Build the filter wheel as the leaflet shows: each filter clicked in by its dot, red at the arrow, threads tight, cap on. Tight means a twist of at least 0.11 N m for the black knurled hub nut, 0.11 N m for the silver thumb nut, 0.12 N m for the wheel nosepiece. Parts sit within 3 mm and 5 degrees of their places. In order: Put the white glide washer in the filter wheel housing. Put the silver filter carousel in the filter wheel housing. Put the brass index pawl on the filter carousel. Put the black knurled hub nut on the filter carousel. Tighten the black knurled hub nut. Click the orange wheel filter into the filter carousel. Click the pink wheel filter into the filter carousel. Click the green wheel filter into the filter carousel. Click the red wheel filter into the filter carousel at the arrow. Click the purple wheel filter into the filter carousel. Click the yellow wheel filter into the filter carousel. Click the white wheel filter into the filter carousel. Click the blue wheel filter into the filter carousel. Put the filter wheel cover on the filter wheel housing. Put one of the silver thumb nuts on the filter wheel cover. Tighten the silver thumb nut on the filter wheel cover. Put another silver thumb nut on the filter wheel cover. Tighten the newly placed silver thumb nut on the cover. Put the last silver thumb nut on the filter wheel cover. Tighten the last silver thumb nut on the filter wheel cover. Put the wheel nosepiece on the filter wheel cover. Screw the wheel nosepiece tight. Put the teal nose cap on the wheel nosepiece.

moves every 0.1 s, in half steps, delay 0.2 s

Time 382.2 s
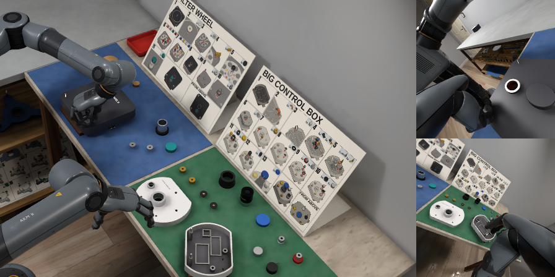C545 R470777451501600499594500534096t517487622i529606623m506607625r482607621e389734377 L430813571501600500598499519011t517468623i525439624m506441624r486457556e374759605

Lt500499500i500501500m500501500
Lt500501500i500499500m500499500
Lt500501500i500499500m500499500
Lt500502500i500498500m500498500
Lt500502500i500498500m500497500
Lt500506500i501494500m500491500r500501503
Lt500504500m500491499r500502506
Lm500494500r500502507
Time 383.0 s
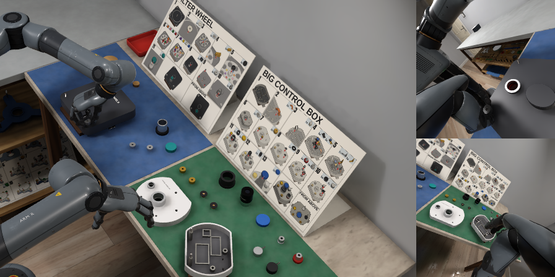C545 R470777451501600499594500534096t517487622i529606623m506607625r482607621e389734377 L430813571501600500598499520018t517472623i525436625m506438625r486457556e374759605

Lm500499500r500502506
L500500500500496500500r500501505
L500500500500484500500e494488502
Re498502501 L500500500498466501500e488486508
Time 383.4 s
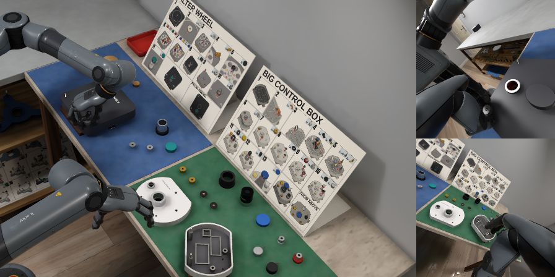C545 R470777452501600499594500534096t517487622i529606623m506607625r482607621e389734377 L430813571501600500598499520028t517475623i526431625m506431625r487460564e374759605

L500498500498446501500e477492513
Re500490500 L499500502500430500500e464492520
L497500503500414500500e449492527
L498498501499404498500
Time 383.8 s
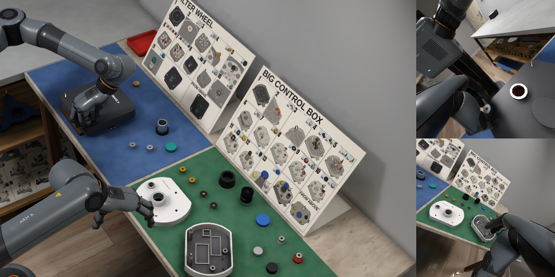C545 R470777451500600499594500534096t517487622i529606623m506607625r482607621e389735377 L430814571501600500587499549028t517475623i526431625m506431624r487460566e372757606

L498502499500402500500
L500498500500400500500
L500498500498400499500e415474522
L498498501499400498500e409466517
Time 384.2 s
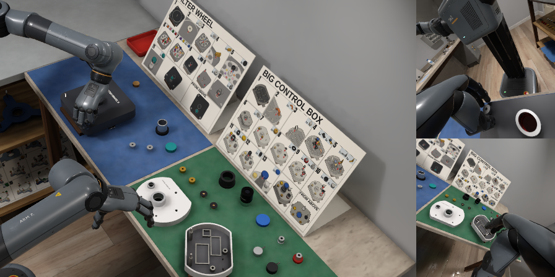C545 R470777452500600499594500534096t517487622i529606623m506607625r482607621e389735377 L429814572500600502534498594028t517475623i526431625m506431624r487460566e359755612

L498500499499400498500e411466508
L498502499499402498500e418470502
L498500499499406498500e425474498
L498498499499414498500
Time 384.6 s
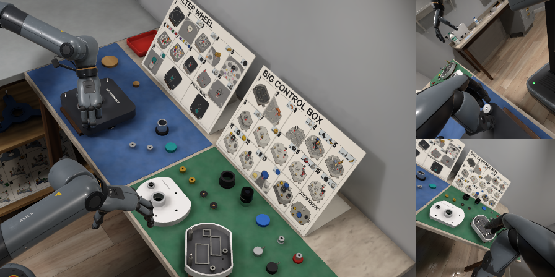C545 R470777452500600499594500534096t517487622i529606623m506607625r482607621e389734377 L429814572499600502460498592028t517475623i526431625m506431624r487460566e341749616

L498502499499418498500
L499500498499422498500
L501498496499434498500
L498500494499456498500
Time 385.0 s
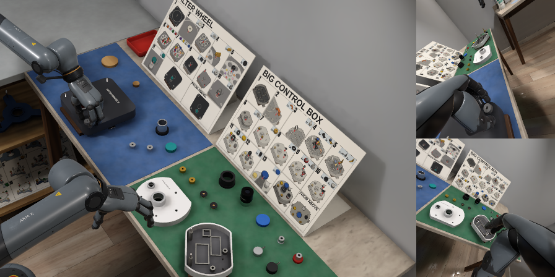C545 R470777452500600499594500534096t517487622i529606623m506607625r482607621e389734377 L428814572498600501413498550028t517475623i526431625m506431624r487460566e328745615

L499500496501474498500
L500500500501480498500
L500500500500480500500
L499500498500480500500
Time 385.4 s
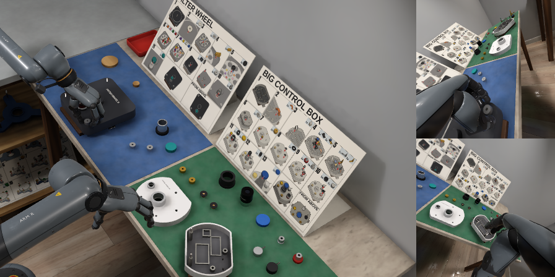C545 R470777451500600499594500534096t517487622i529606623m506607625r482607621e389734377 L428813571499600500402499521028t517475623i526431625m506431624r487460566e325745615

L499500498500482500500e503520503
L501502498500482500500e502542508
L500502500500480500500e502562508
L500500500502480499500e504572507
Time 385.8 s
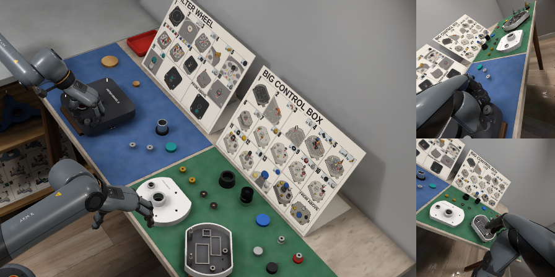C545 R470777451500600499594500534096t517487622i529606623m506607625r482607621e389734377 L428813571499600500400499506028t517475623i526431625m506431624r487460566e326747615

Re502502499 L499500498502472499500e510604506
L500500500500456500500e526646495
L499500504500442500500e539638485
L499500502500438500500e553590481
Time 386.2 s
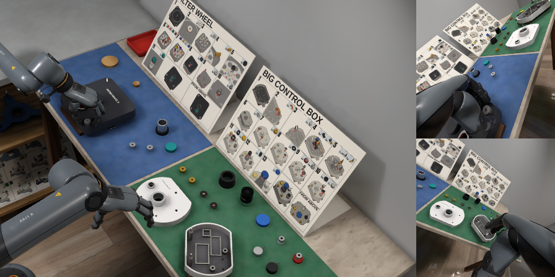C545 R470777451500600499594500534096t517487622i529606623m506607625r482607621e389735377 L428813570499600500401499486028t517475623i526431625m506431624r487460566e327764617

L501498498502436501500
L503498495502438501500
L501500498502452501500
L499500498502470501500
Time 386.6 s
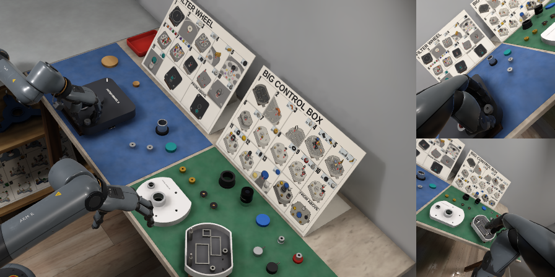C545 R470777452501600499594500534096t517487622i529606623m506607625r482607621e389735377 L428813571499600499418499443028t517475623i526431625m506431624r487460566e336785614

L499500498
L500500500500498500500
L500500500500500500500
hold
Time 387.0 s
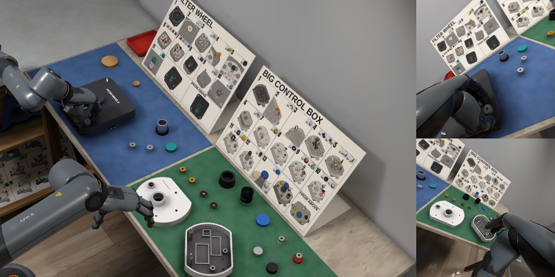C545 R470777452501600499594500534096t517487622i529606623m506607625r482607621e389735377 L428813571499600500431499428028t517475623i526431625m506431624r487460566e345789612

Lt500497500i500504500m500504500
Lt500496500i500505500m500505500
Lt500496500i500505500m500505500
Lt500496500i500505500m500505500
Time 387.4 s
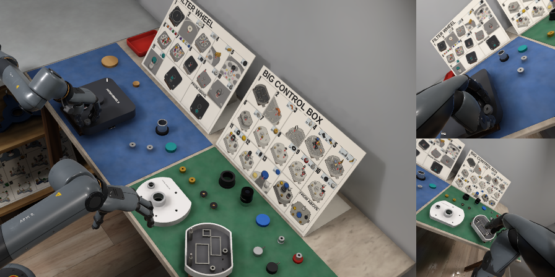C545 R470777452500600499594500534096t517487622i529606623m506607625r482607621e389735377 L428813571499600500431499428024t517474623i525433625m506433625r487460566e345789612

Lt500497500i500505500m500505500
Lt500497500i500501500m500505500
Lt500501500i500499500m500505500
Lt501492498i499506498m500504498
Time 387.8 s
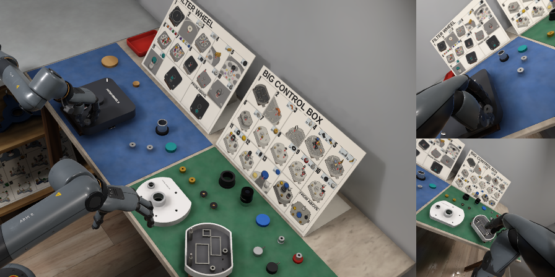C545 R470777452500600499594500534096t517487622i529606623m506607625r482607621e389735377 L428813571499600500431499428015t517470623i525438625m506439625r487460566e345789612

Lt502479493i499513496m500509495r500500498
Lt502478493i499513496m500509495r500500497
Lt503476491i499514495m500510495r500500497
Lt504476491i499515495m500510495r500500497
Lr500500497
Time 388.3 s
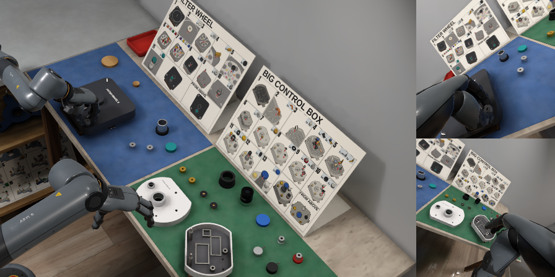C545 R470777452500600499594500534096t517487622i529606623m506607625r482607621e389735377 L428813571499600500431499428011t516467623i525439625m506442624r487460564e345789612

Lr500500497
Lr500500497
hold
Lt504476490r500499498
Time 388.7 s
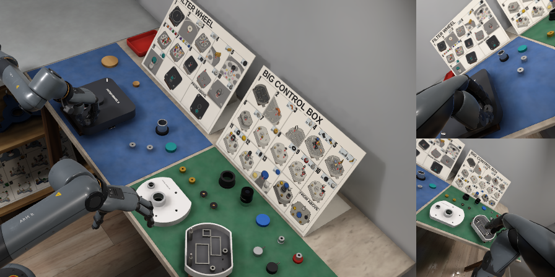C545 R470777452501600499594500534096t517487622i529606623m506607625r482607621e389735377 L428813571499600500431499428010t516467623i525439625m506442624r487460560e345789612

hold
L500500500500506500500
L502500499500512500500r500499499
L500500500500514500500
L499500498500514500500i499516494m500511495r500499499
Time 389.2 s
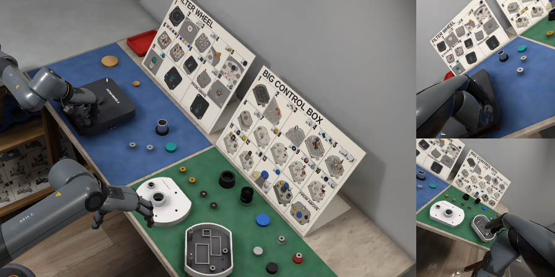C545 R470777452500600499594500534096t517487622i529606623m506607625r482607621e389735377 L428813571499600500429499429010t516467623i525439625m506442624r487459558e344789612

L501500498500514500500t504477491i499516494m500510495r500499499
L501500498500514500500
L500500500500514500500t504474489i499517493m500511494
L500500500500514500500t504470486i498519492m500513493
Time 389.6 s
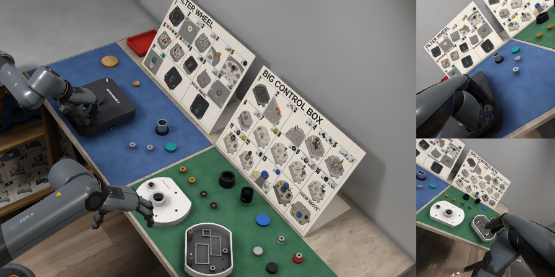C545 R470777452501600499594500534096t517487622i529606623m506607625r482607621e389735377 L428813571499600500422499437010t517467623i525439625m506442624r486458557e341788613

L500500500500514500500t503474489i499517494m500510495
L500500500498514501500t503477491i499515495m500509496
L500500500500514500500t503476490i499516494
L500500500500512500500t503477491
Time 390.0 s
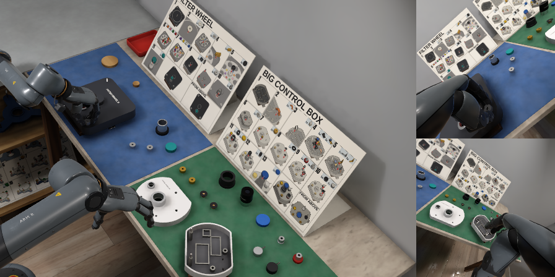C545 R470777452500600499594500534096t517487622i529606623m506607625r482607621e389735377 L428813571499600500416499445010t517467623i525439625m506443624r486457556e338786613

L502500499500512500500t503476490
L502500499500514500500t503472488i499518493m500511494
L500498500500514500500t503469485i498520492m500513493
L500498500500514500500t504467484i498521491
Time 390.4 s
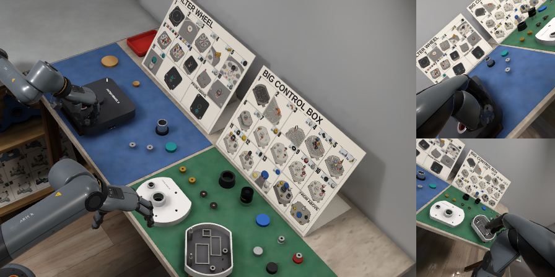C545 R470777452501600499594500534096t517487622i529606623m506607625r482607621e389735377 L428813571499600500411499454010t518467623i525438625m506443624r486457556e335785614

L502498499500514500500
L500498500500514500500
L500498500500514500500m500513493
L500498500500514500500e490484503
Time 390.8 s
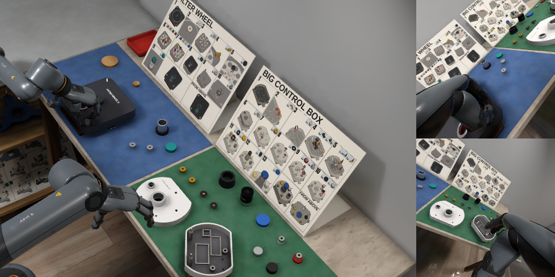C545 R470777452500600499594500534096t517487622i529606623m506607625r482607621e389735377 L428813571499600500407499463009t517466623i525439625m506443624r486457556e332783615

L502498499500514500500
L501498498500514500500
L499498498500512500500
L499500498500514500500
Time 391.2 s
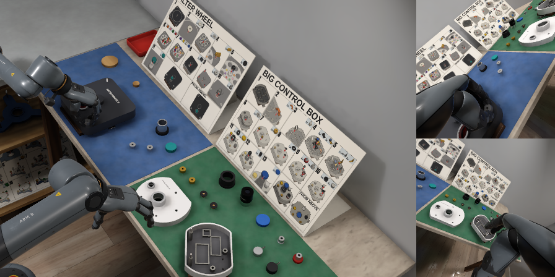C545 R470777452500600499594500534096t517487622i529606623m506607625r482607621e389735377 L428813571499600500404499473009t517466623i525439625m506443624r486457556e330781615

L499500498500514500500
L499498498500512500500
L499498498500510500500
hold
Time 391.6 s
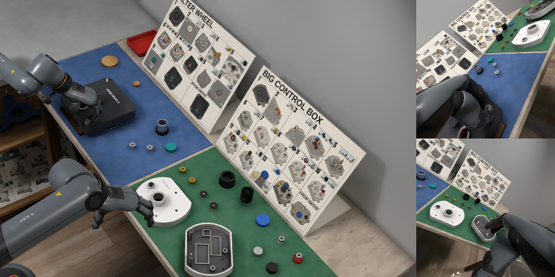C545 R470777452501600499594500534096t517487622i529606623m506607625r482607621e389735377 L428813571500600500402500483009t518466623i525438625m506443624r486457556e327779615

L501498498501504502500
L501498498501506502500
L501498498500506500500
L501498498500506500500
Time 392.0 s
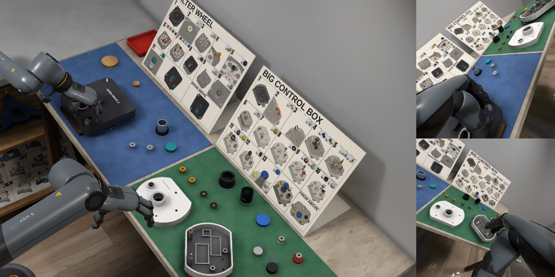C545 R470777452501600499594500534096t517487622i529606623m506607625r482607621e389735377 L428813571499600500401499487009t518466623i525438625m506443624r486457556e327779615

Lt503467484i498522491
L501498498500504500500
L499498498500506500500
L499498498500506500500
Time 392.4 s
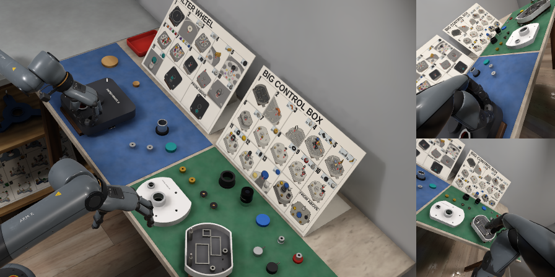C545 R470777452501600499594500534096t517487622i529606623m506607625r482607621e389735377 L428813571499600500400499491009t518466623i525438625m506443624r486457556e327778616

L501498498500506500500
hold
L499498498500504500500
L501498498500506500500
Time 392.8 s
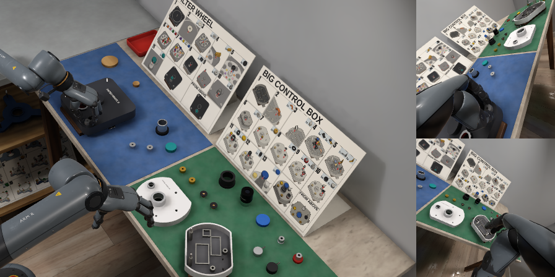C545 R470777452501600499594500534096t517487622i529606623m506607625r482607621e389735377 L428813571499600500400499495009t517466623i525438625m506443624r486457556e326778616

L501498498500506500500
L501498498500506500500
hold
L501498498500504500500
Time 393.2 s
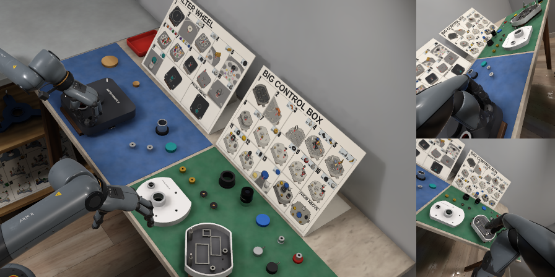C545 R470777452501600499594500534096t517487622i529606623m506607625r482607621e389735377 L428813571499600500400499498009t517466623i525438625m506443624r486457556e325777616

L499498498500506500500
L499498498500506500500
L501498498500506500500t502468484
L499498498500506500500
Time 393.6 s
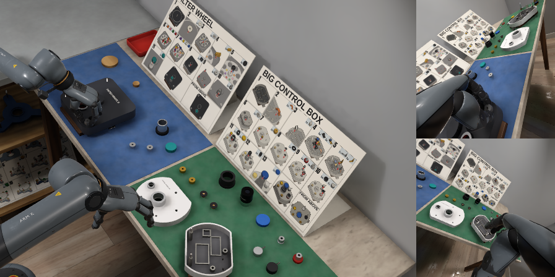C545 R470777452501600499594500534096t517487622i529606623m506607625r482607621e389735377 L428813571499600500400499501009t517466623i525438625m506443624r486457556e325777616

hold
L499500498500504500500
L499500498500506500500
L499498498501506502500
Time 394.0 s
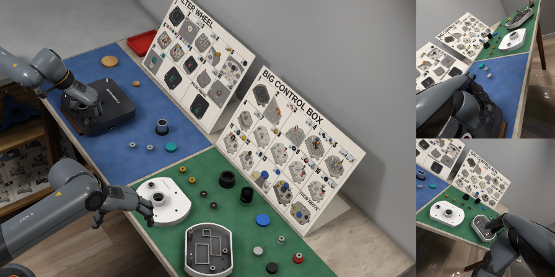C545 R470777452500600499594500534096t517487622i529606623m506607625r482607621e389735377 L428813571499600500400499504009t517466622i525438625m506443624r486457556e324776616

L499498498501506502500
L499498498500506500500
L499498498500506500500
hold
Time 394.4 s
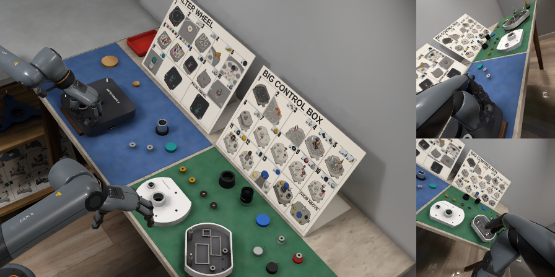C545 R470777452500600499594500534096t517487622i529606623m506607625r482607621e389735377 L428813571499600500400499508009t517466622i525438625m506443624r486457556e324776616

L499498498500504500500
L499498498500506500500
L499498498500506500500
L499498498500506500500
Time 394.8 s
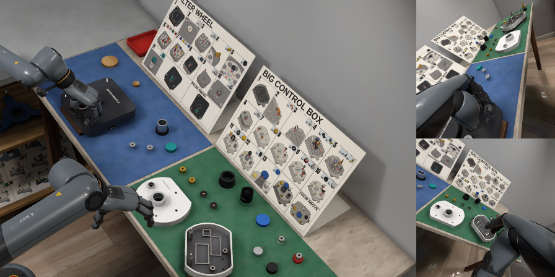C545 R470777452500600499594500534096t517487622i529606623m506607625r482607621e389735377 L428813571499600500401499511009t517466622i525438625m506443624r486457556e324776616

L499498498500506500500
hold
L499498498501506502500
L499500498500500500500
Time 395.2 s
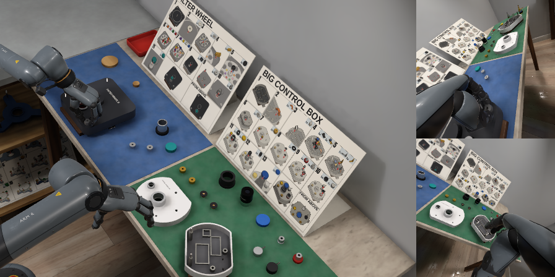C545 R470777452500600499594500534096t517487622i529606623m506607625r482607621e389735377 L428813571500600500401500515009t517466622i525438625m506443624r486457556e324775616

hold
hold
hold
hold
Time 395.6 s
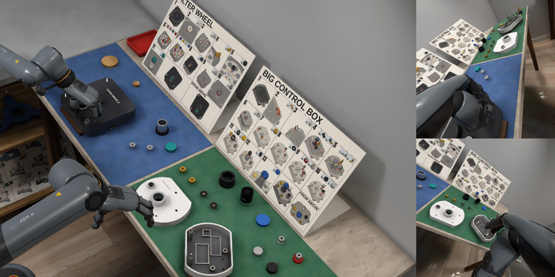C545 R470777452501600499594500534096t517487622i529606623m506607625r482607621e389735377 L428813571500600500401500515009t517466622i525438625m506443624r486457556e323775616

hold
hold
hold
hold
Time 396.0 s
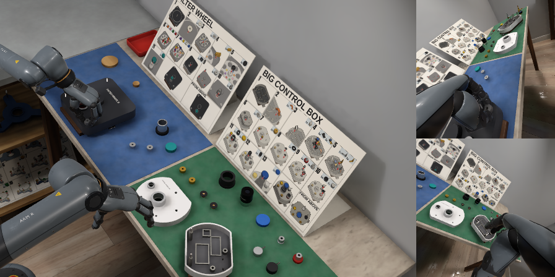C545 R470777452501600499594500534096t517487622i529606623m506607625r482607621e389735377 L428813571500600500401500515009t516466622i525438625m506443624r486457556e323775616

hold
hold
Lt503468485i498523490m500512494
hold
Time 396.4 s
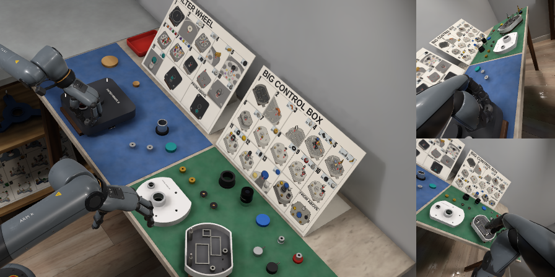C545 R470777452501600499594500534096t517487622i529606623m506607625r482607621e389735377 L428813571500600500401500515009t516466622i525438625m506443624r486457556e323775616

hold
hold
hold
hold
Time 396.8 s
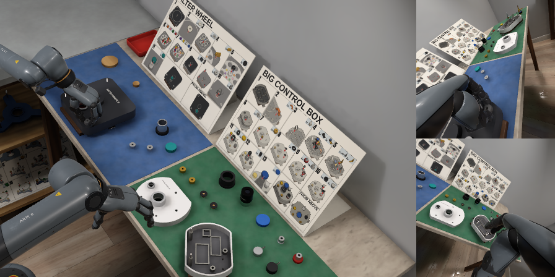C545 R470777452501600499594500534096t517487622i529606623m506607625r482607621e389735377 L428813571500600500401500515009t516466622i525438625m506443624r486457556e323775616

hold
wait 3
L500498500500504500500t505467484i498524489m500513493
L500498500500508500500
L500498500500510500500
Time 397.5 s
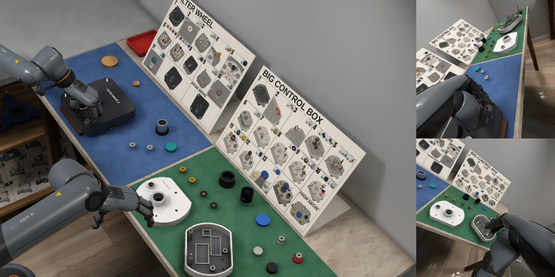C545 R470777452501600499594500534096t517487622i529606623m506607625r482607621e389735377 L428813571500600500401500515009t516466622i525438625m506443624r486457556e323775616

L500498500500510500500
L500498500500510500500
L500498500500510500500
L500498500500510500500
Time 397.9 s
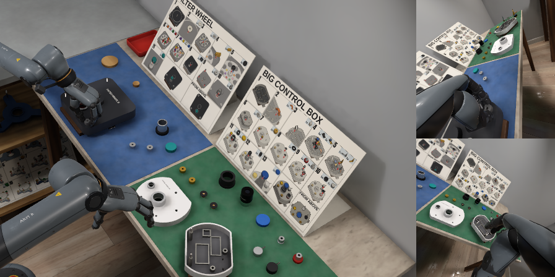C545 R470777452500600499594500534096t517487622i529606623m506607625r482607621e389735377 L428813571500600500402500521009t517466622i525438625m506443624r486457556e323775616

L499498498500510500500
L499498498500510500500
L499498498502510499500
L499498498502508499500
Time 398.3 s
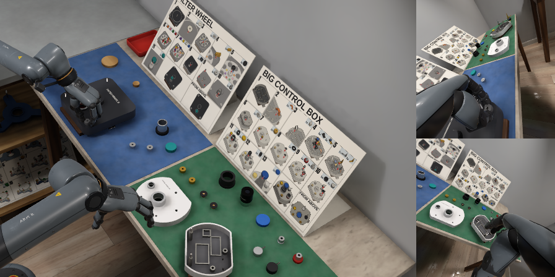C545 R470777452500600499594500534096t517487622i529606623m506607625r482607621e389735377 L428813572500600500404500527009t517466622i525438625m506444624r486457556e323774616

L499498498500506500500
L499500498500498500500
hold
hold
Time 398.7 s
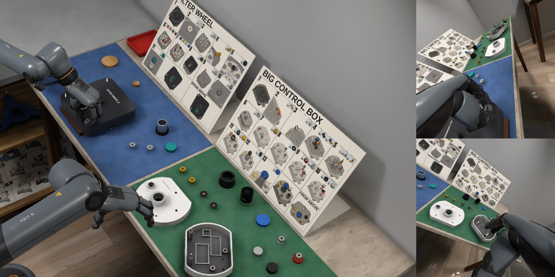C545 R470777452500600499594500534096t517487622i529606623m506607625r482607621e389735377 L428813572500600500405500533009t518466623i525438625m506444624r486457556e323774616

hold
hold
hold
hold
hold
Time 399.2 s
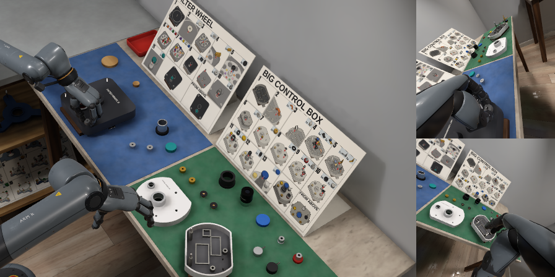C545 R470777452501600499594500534096t517487622i529606623m506607625r482607621e389735377 L428813572500600500405500531009t518466623i525438625m506444624r486457556e323774616

Lt502466484m500512494
hold
L500498500500504500500
L500500500500508500500
L500500500500512500500
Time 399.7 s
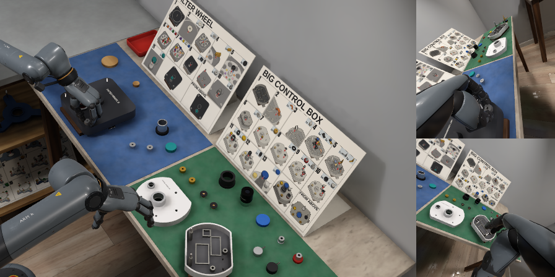C545 R470777452501600499594500534096t517487622i529606623m506607625r482607621e389735377 L428813572500600500405500531009t517466623i525438625m506444624r486457556e323774616

L500500500500514500500
L499500498500516500500
L499500498500516500500
L499498498500514500500
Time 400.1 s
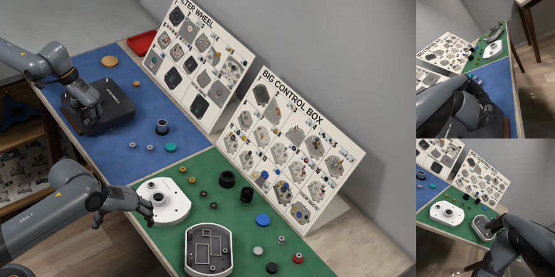C545 R470777452501600499594500534096t517487622i529606623m506607625r482607621e389735377 L428813572500600500408500539009t517466623i525438625m506444624r486457556e323774616

hold
hold
Lt501470487i498523490m500510495
Lt500485495i499511496m500505497
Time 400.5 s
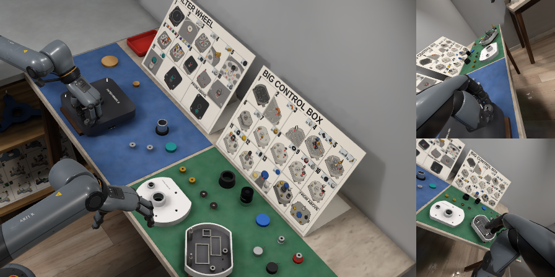C545 R470777452500600499594500534096t517487622i529606623m506607625r482607621e389735377 L428813572500600500411500545009t517466623i525438625m506444624r486457556e324774616

Lt500501500i500499500m500499500
hold
Lt499501500i500499500m500499500
Lt499501500i500499500m500498500
Lt500503500i500497500m500496500
Lt500508500i501493500m500489500r500502504
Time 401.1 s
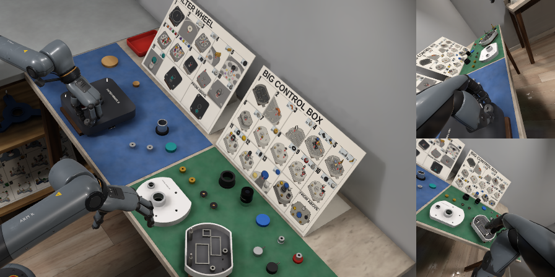C545 R470777452500600499594500534096t517487622i529606623m506607625r482607621e389735377 L429813572500600500411500545013t518469623i525436625m506442624r486457556e324774616

Lt500507500i500495500m500488500r500501505
Lt499503500i500498499m500493500r500500506
Lm500499500r500501506
hold
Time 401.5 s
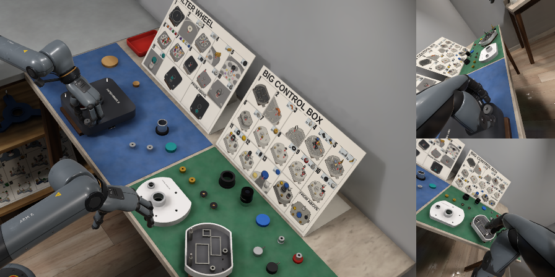C545 R470777451501600499594500534096t517487622i529606623m506607625r482607621e389735377 L428813571500600500411500546028t517475623i526430625m506432624r487459560e324774616

Lr500501503
hold
hold
L500494500
L501488502
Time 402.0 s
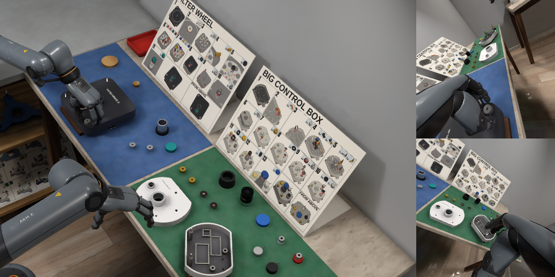C545 R470777451501600499594500534096t517487622i529606623m506607625r482607621e389735377 L428813571500600500411500546028t517475623i526431624m506430624r487460566e324774616

L502478501
L506470498
L519468493500498500500
L532470489500494500500
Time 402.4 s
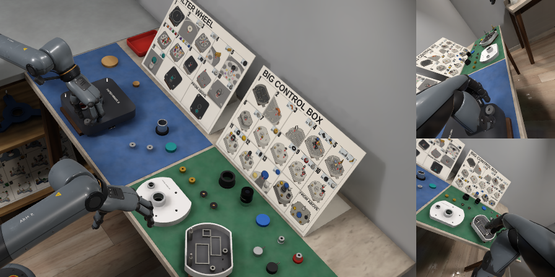C545 R470777452501600499594500534096t517487622i529606623m506607625r482607621e389735377 L429811572500600500411500546028t517475623i526431624m506430624r487460566e324773616

L550482484500490500500
L564494482500490500500i500501500m500501500
L569498479500490500500t501497500
L570500476500488500500t500500501
